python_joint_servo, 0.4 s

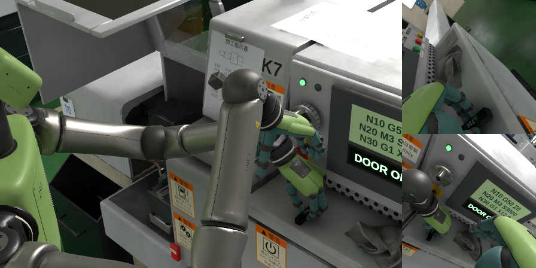R joints 91 31 -52 93 71 -98 30, 580 -117 1274, 0 0 -100, 92 40 0, 96, tips 15 -12 123, 21 106 124, 4 106 125, -13 107 122, -28 104 102. L joints 65 9 -47 74 49 -78 -12, 669 -14 1046, 15 10 -98, -58 81 0, 10, tips 15 -35 124, 23 -60 125, 7 -60 125, -10 -41 58, -21 -41 52. Camera 278 -991 1934, 14 83 -54, 98 -20 -6
right.servo_j([1.596, 0.542, -0.902, 1.616, 1.238, -1.713, 0.525])
right.gripper.move(0.096)
right.move_thumb(0.015, -0.012, 0.123)
right.move_index(0.021, 0.106, 0.124)
right.move_middle(0.004, 0.106, 0.125)
right.move_ring(-0.013, 0.107, 0.122)
right.move_little(-0.028, 0.104, 0.102)
left.servo_j([1.137, 0.161, -0.816, 1.296, 0.849, -1.355, -0.212])
left.gripper.move(0.010)
left.move_thumb(0.015, -0.035, 0.124)
left.move_index(0.023, -0.060, 0.125)
left.move_middle(0.007, -0.060, 0.125)
left.move_ring(-0.010, -0.041, 0.058)
left.move_little(-0.021, -0.041, 0.052)

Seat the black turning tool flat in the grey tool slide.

right.servo_j([1.596, 0.542, -0.902, 1.617, 1.238, -1.713, 0.526])
left.servo_j([1.159, 0.156, -0.811, 1.317, 0.853, -1.394, -0.190])
left.gripper.move(0.000)
left.move_thumb(0.017, -0.057, 0.116)
left.move_index(0.022, -0.049, 0.121)
left.move_middle(0.006, -0.049, 0.120)
left.move_ring(-0.011, -0.042, 0.057)
